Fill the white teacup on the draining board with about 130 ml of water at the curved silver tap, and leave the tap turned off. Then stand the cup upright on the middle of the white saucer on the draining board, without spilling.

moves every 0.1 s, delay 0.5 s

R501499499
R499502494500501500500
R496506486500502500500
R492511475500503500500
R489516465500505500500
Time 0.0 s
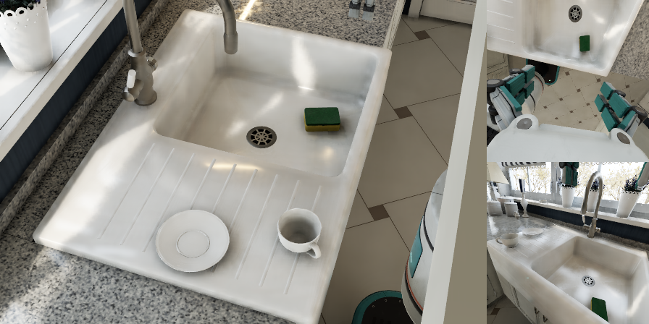C549 R563693528500600500533500594120e621599427

R487519458500506500500
R486520456500506501500
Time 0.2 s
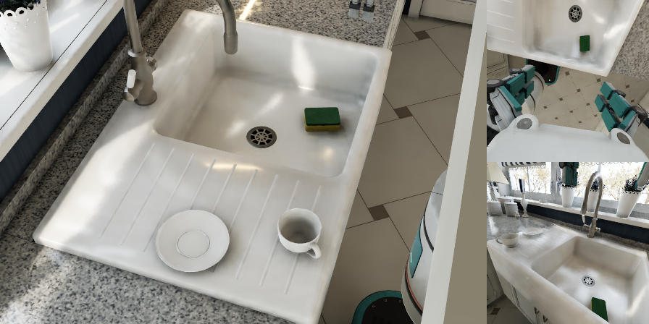C549 R562693528500600500534500594120e621599427

R485521456500506501500
R485522456499506501500
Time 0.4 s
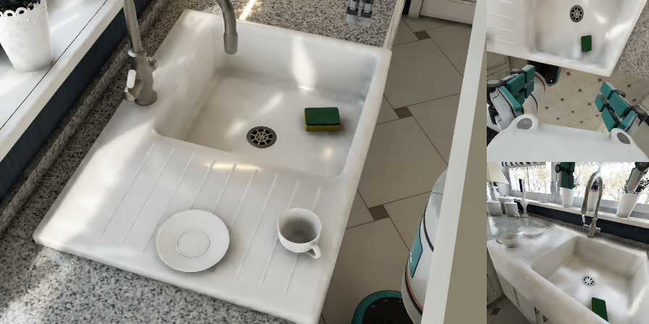C549 R561695524500600500535500594120e621599426

R485521456499506501500
R485521456499506500500
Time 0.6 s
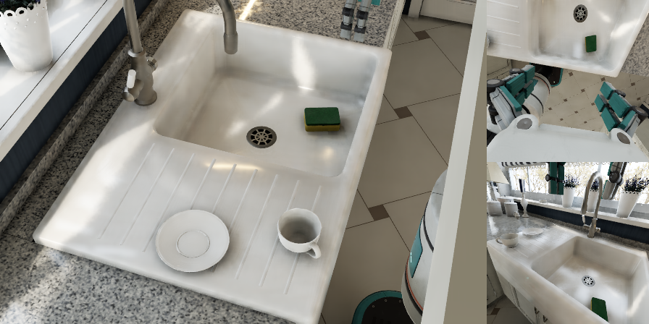C549 R558699516501600500539499592120e624599424

R485521456499506500500
R485521456499506501500
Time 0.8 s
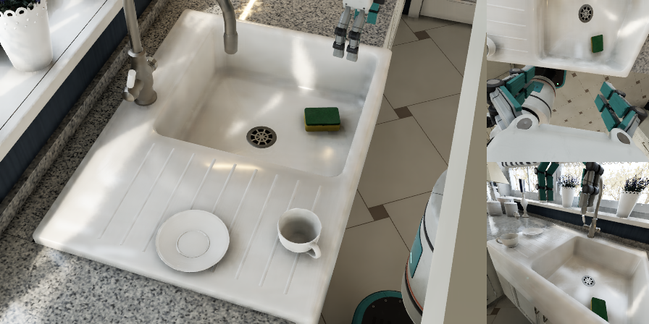C549 R554704506500600501544499590120e627600422

R485521456498506501500
R485521456498506501500
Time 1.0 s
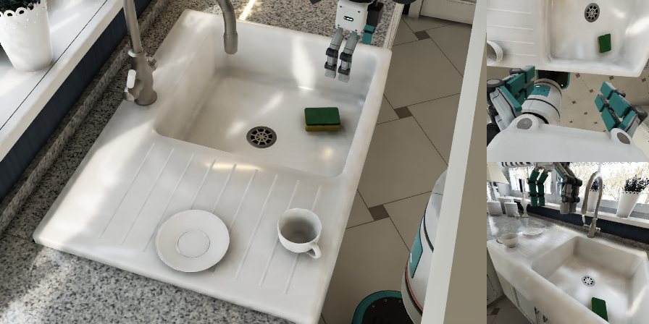C549 R550709497500600501548499588120e629600421

R485521457499506501500
R485521457499506501500
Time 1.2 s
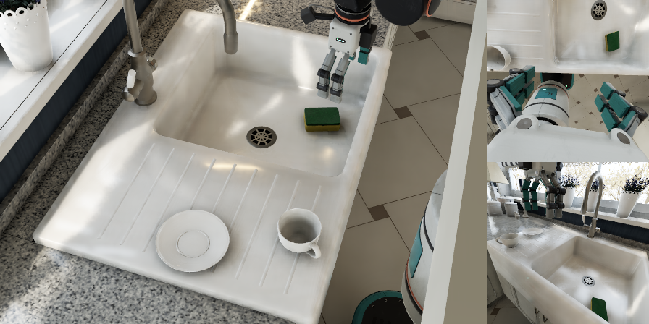C549 R547714487501600501552498585120e631600422

R485521456498506501500
R485521456498506500500
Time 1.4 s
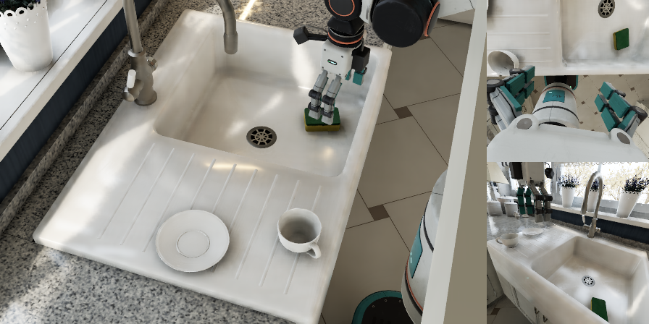C549 R543719477501600501556498583120e632600424

R485521457499506500500
R484521457499506501500
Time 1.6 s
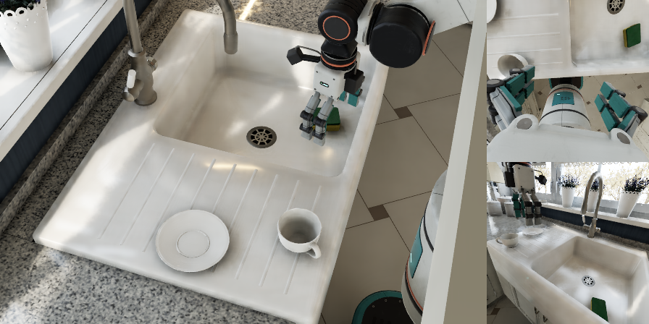C549 R539724468501600501560499580120e630600426

R485520459498506501500
R487518463498505500500
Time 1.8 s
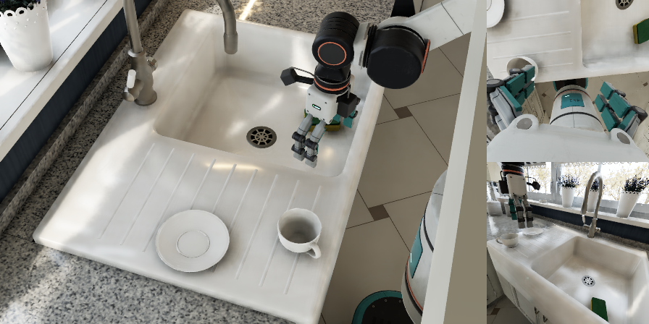C549 R536729458500600502564499577120e627599429

R490513472498504500500
R494508482
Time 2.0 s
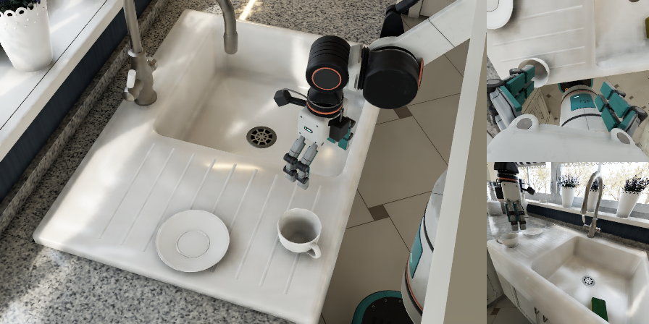C549 R532734449501600501567499574120e621599432

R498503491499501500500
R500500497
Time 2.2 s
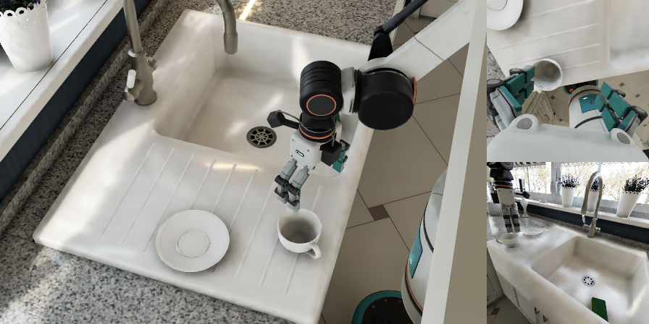C549 R528739439500600502571499570120e613599433

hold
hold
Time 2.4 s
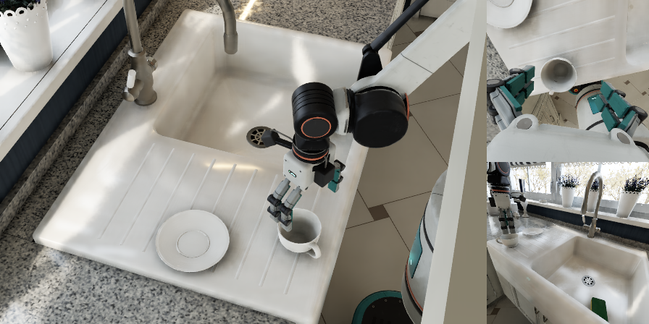C549 R525743431500600501573499568120e605600432

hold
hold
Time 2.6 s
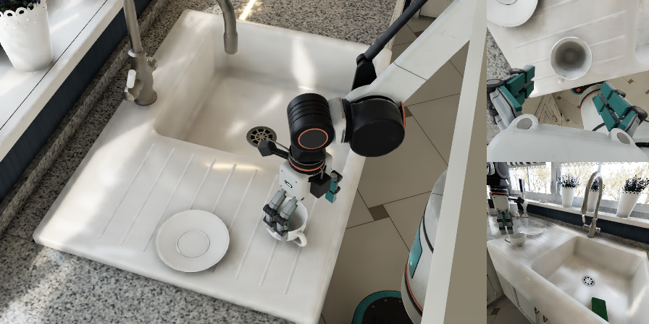C549 R524745428500600501574499567120e601600432

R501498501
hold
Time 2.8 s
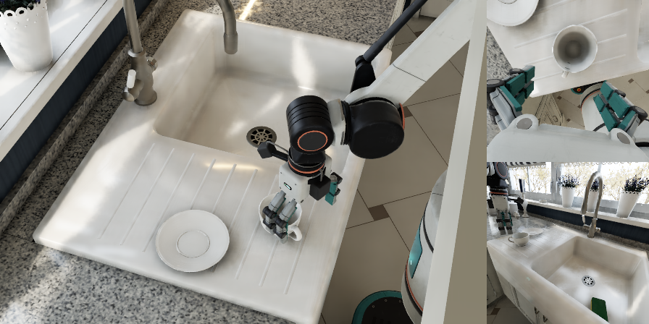C549 R524745428501600501575499567120e600600432

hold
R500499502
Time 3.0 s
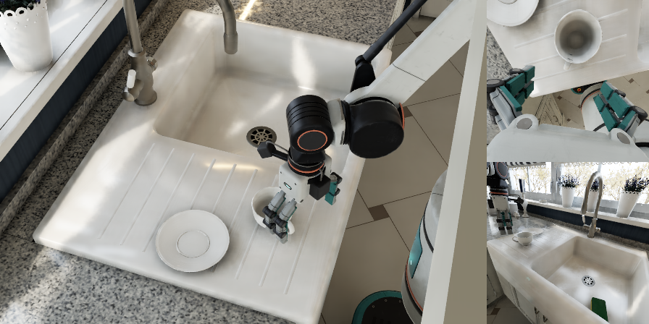C549 R524745428501600500575499567120e600600432

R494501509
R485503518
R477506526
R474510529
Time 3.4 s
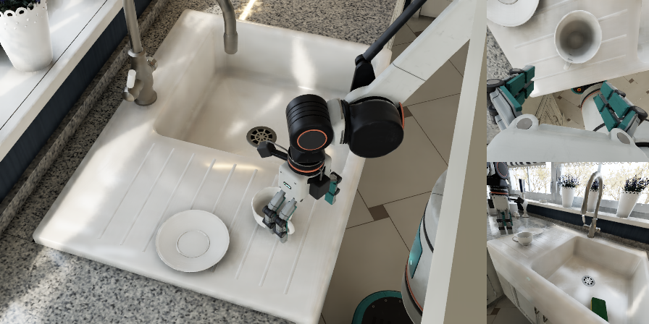C549 R524745428501600500575499567120e600600432

R480519522
R489526513
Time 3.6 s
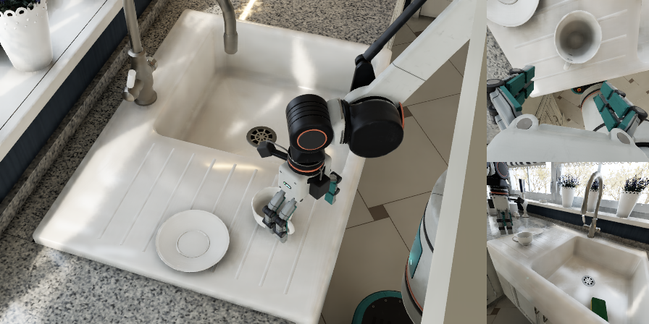C549 R524745428501600500575499567120e600600432

R497524505
R501518502
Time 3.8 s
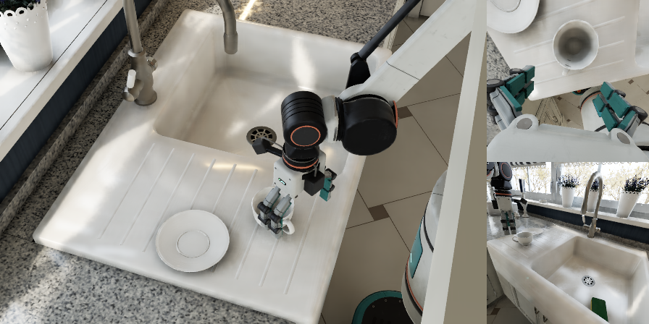C549 R521746432501600500575500567120e597601432

R502509500
hold
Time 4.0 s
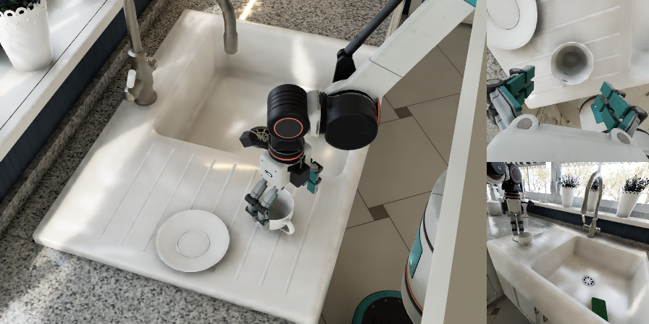C549 R515748438501600500575500567120e589603434

hold
R501498501500500501460
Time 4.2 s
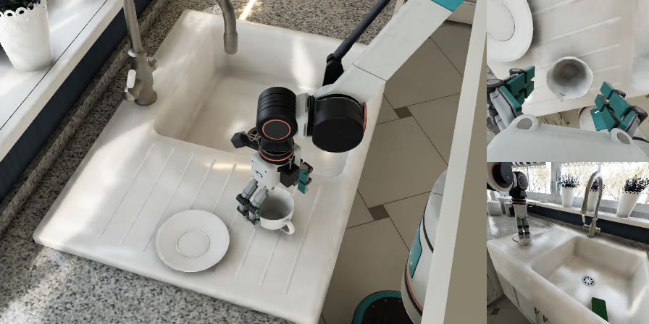C549 R512755441501600500575500567120e581606436

R501499501500500501460
R501499501500500500460
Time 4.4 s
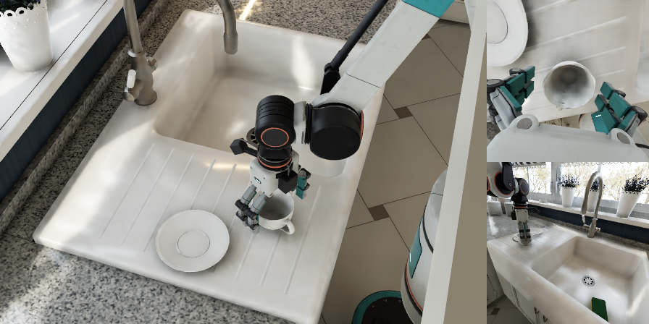C549 R511759442501600500575500567120e576608436

R501499500500500500460
R501499500500500500473
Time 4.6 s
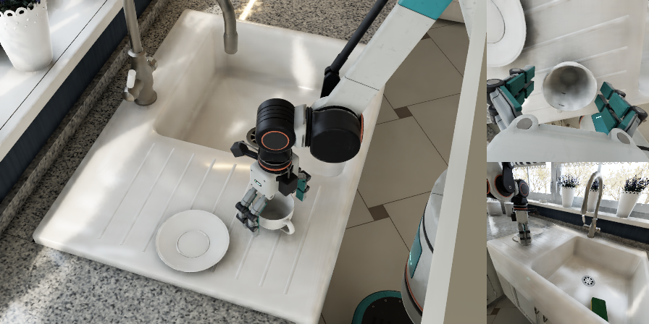C549 R511760442500600500575499567120e575608436

hold
hold
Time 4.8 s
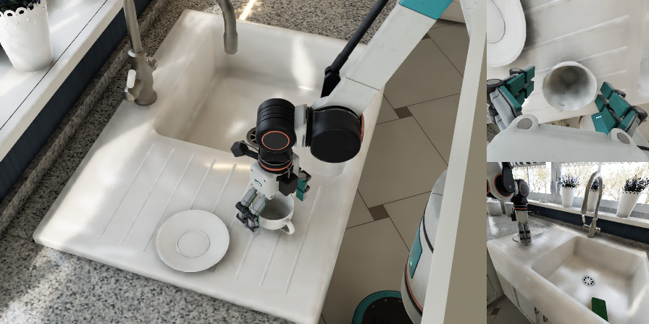C549 R511760442500600500575500567120e575608436

hold
R501489503499500501490
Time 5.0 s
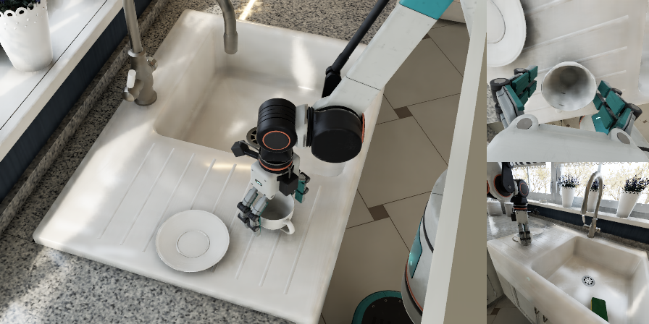C549 R512760442500600500575500567104e575608436

R501478507
R504473516
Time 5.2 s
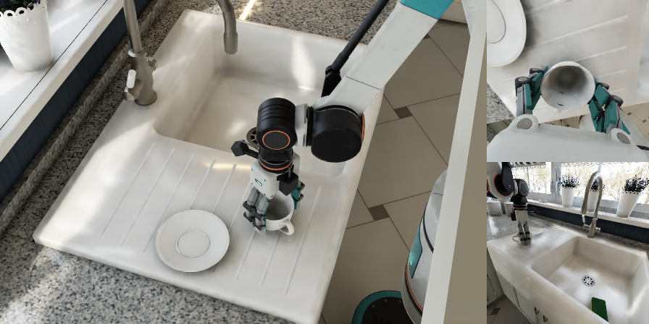C549 R512759442500600501575499567083e575608436

R505475527
R505485541
